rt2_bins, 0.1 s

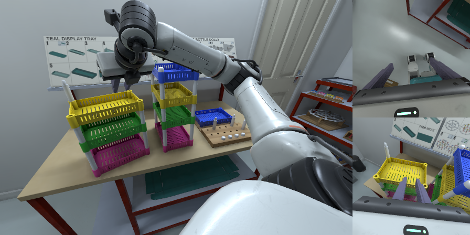R 559 -291 396, 78 -18 -60, -23 -97 0, 30. L 281 117 232, 0 0 -100, 0 -100 0, 128. Base. Head -51 30. Camera 127 -70 529, 55 -67 -50, -77 -63 0

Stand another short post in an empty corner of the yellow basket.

0 114 115 124 128 129 124 195 128 128 128 128 128 128 0 128 128 128 128 128
